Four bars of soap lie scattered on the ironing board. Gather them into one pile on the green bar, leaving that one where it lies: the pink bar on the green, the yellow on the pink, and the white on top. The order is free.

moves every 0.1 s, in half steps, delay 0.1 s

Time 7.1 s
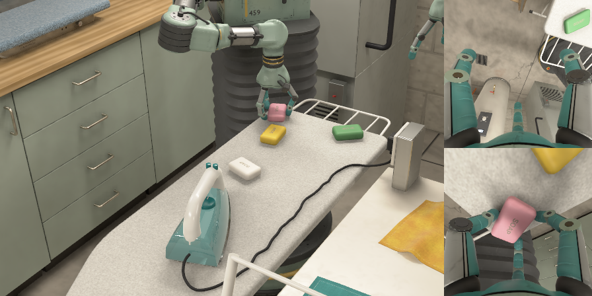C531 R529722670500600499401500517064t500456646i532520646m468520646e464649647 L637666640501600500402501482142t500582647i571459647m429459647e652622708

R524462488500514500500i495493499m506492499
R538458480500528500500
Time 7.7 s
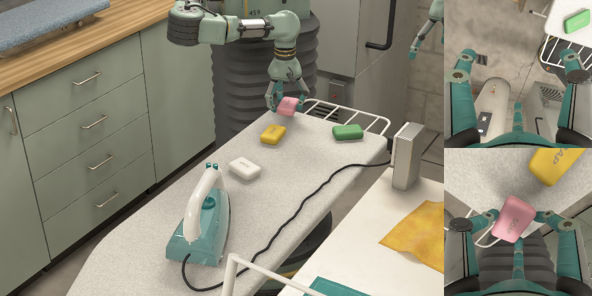C531 R538713665500600500407500538062t500456646i531519646m468520646e470644647 L637666640501600500402501482142t500582647i571459647m429459647e652622708

R568474462499550498500
R570478462497550499500
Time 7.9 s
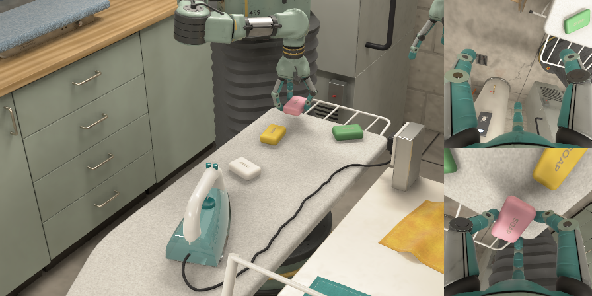C531 R544711661500600500414500550062t500456646i531519646m468520646e474644647 L637666640501600500402501482142t500582647i571459647m429459647e652622708

R570482462498550501500i497492498m504490498
R572484461498550501500
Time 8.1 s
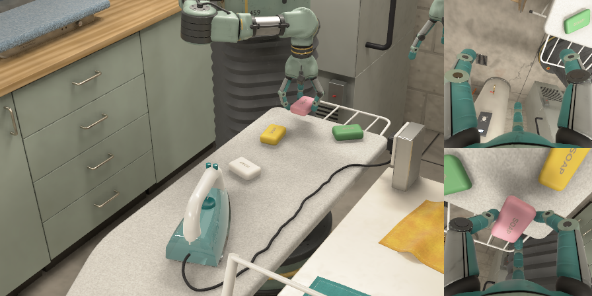C531 R549710658500600500421500562062t500456646i531519646m468520646e479644647 L637666640501600500402501482142t500582647i571459647m429459647e652622708

R571484459499550498500
R571486459499552498500
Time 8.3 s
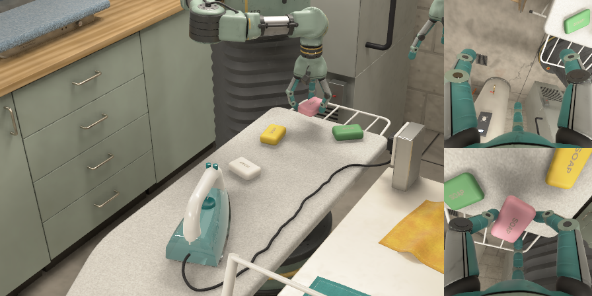C531 R555709655499600499431500572062t500456647i531519646m468519646e484644648 L637666640501600500402501482142t500582647i571459647m429459647e652621708

R571488459499552498500
R571490459500552500500i499492499m504491498
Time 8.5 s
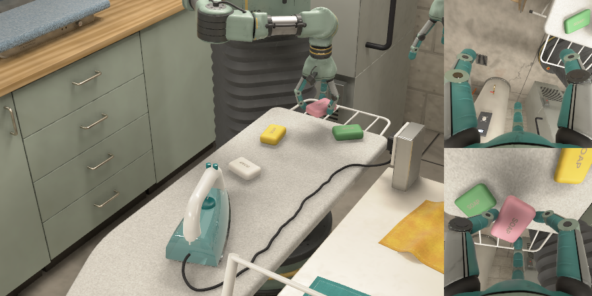C531 R561708651500600500442500581062t500456647i531519646m468519646e489644648 L637666640501600500402501482142t500582647i571459647m429459647e652621708

R572492461498550501500
R568494462497550499500
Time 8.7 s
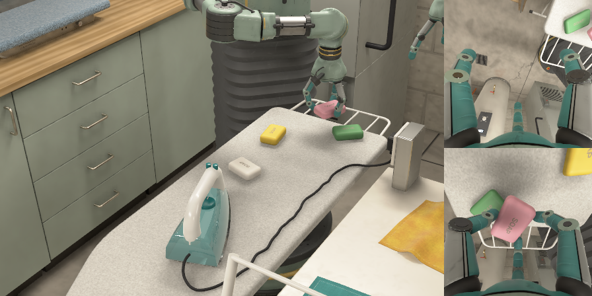C531 R567707647499600500454500589062t500456647i531518646m468519646e495644650 L637666640501600500402501482142t500582647i571459647m429459647e652621708

R561496466497550499500
R548500473499548498500
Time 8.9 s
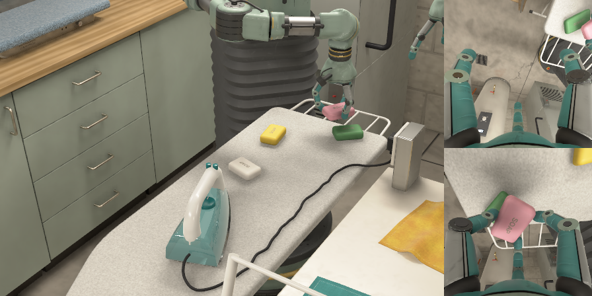C531 R572707644499600500467500594062t500455647i531518646m468519646e501644651 L637666640501600500402501482142t500582647i571459647m429459647e652621708

R534502481499542498500
R520504490499530498500
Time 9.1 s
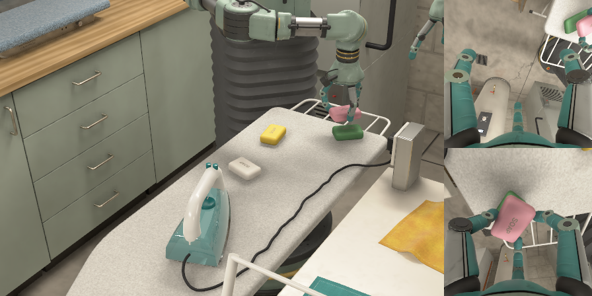C531 R577707642499600500480500598062t500455647i531518646m468519646e506645653 L637666640501600500402501482142t500582647i571459647m429459647e652621708

R509502495
hold
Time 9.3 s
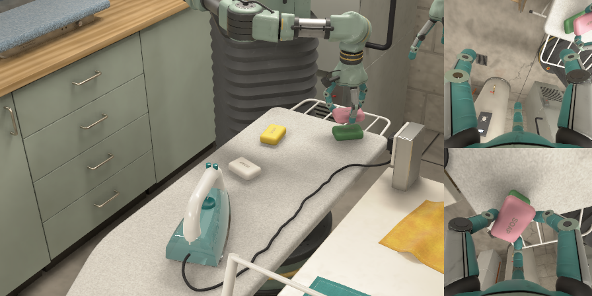C531 R578708640499600500488500599062t500455647i531518646m468519646e508646654 L637666640501600500402501482142t500582647i571459647m429459647e652621708

hold
hold
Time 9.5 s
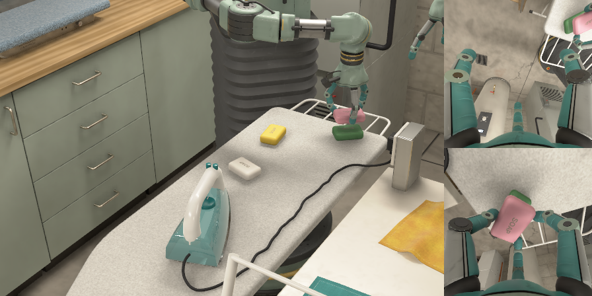C531 R579708640500600500490500599062t500455647i531518646m468519646e509646655 L637666640501600500402501482142t500582647i571459647m429459647e652621708

R497510505e509522503
R497524505498502501500e508528504 Le498508492
R498534507
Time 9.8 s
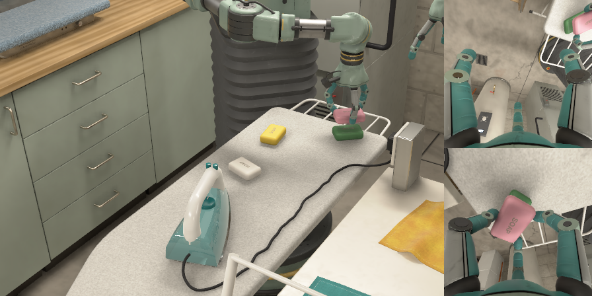C531 R579708640500600500489500599062t500455647i531518646m468519646e509646655 L637666640501600500402501482142t500582647i571459647m429459647e652621708

R499534504
R499524503500500500500
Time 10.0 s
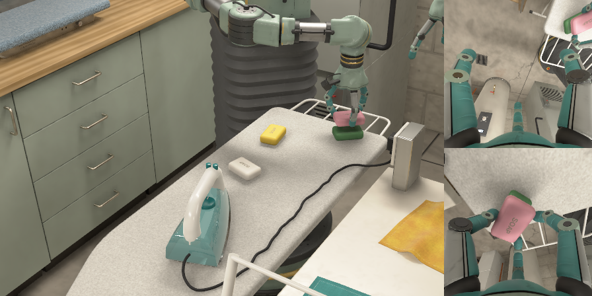C531 R579711640499600499490501600062t500455647i531518646m468519646e509649655 L637666640501600500402501482142t500582647i571459647m429459647e652622708

R496516501t500509498i498495499m503495499
Rt500503500i500498500m501498500
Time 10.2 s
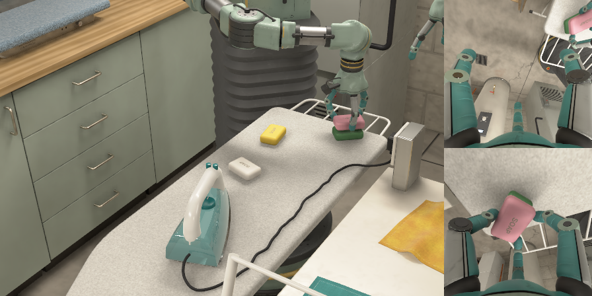C531 R579714641499600499490501600062t500455647i531518646m468519646e509651655 L637666640501600500402501482142t500582647i571459647m429459647e652622708

R497502503t500499500i501500500m499500500
Rt500498500i502501500m498501500
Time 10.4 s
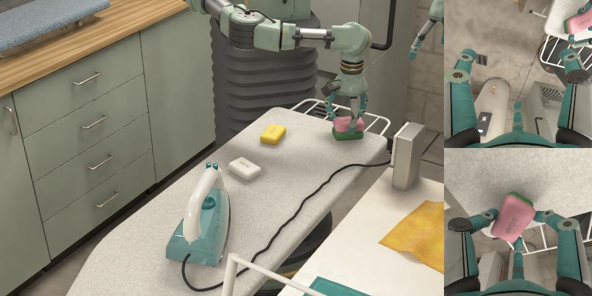C531 R579715641499600499490500600063t500455646i531518646m468519646e509652655 L637666640501600500402501482142t500582647i571459647m429459647e652622708

Rt500497500i503502500m497501500
Rt500496500i504502500m496502500
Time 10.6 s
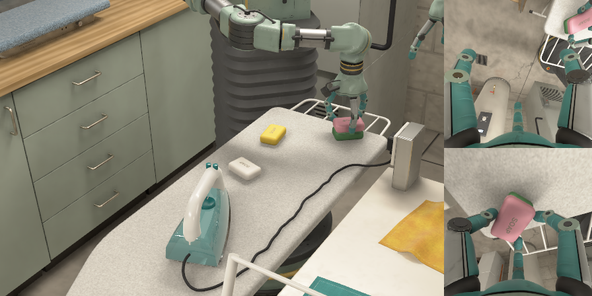C531 R579715641499600499490501600065t500453647i532519646m468520646e509652655 L637666640501600500402501482142t500582647i571459647m429459647e652622708

Rt500489500i514508500m486507500
R496496501t500489500i516509501m484509501
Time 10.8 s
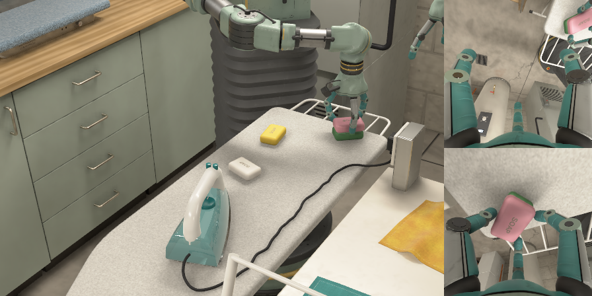C531 R579715641499600499490501600069t500451647i534520646m466520646e509652655 L637666640501600500402501482142t500582647i571459647m429459647e652622708

Rt500493500m487507500
hold
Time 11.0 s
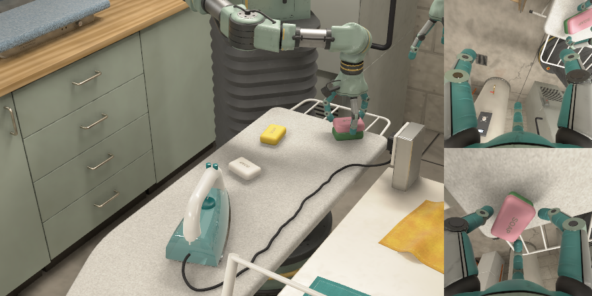C531 R579715641499600499490501600088t500444647i543525647m457525647e509652655 L637666640501600500402501482142t500582647i571459647m429459647e652622708

hold
R497496503
